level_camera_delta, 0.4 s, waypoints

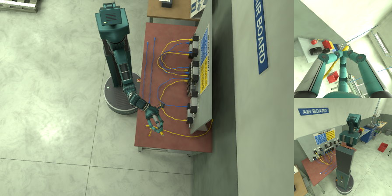R 117 1431 250, 43 -4 -90, -79 -50 -35, 0, tips 0 -9 154, 6 3 153, -9 5 154. Base. Camera 2122, 3 95 30, 100 -3 0

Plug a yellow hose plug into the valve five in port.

R576499474500496499499t500509496i493496496m510494494 B500500500
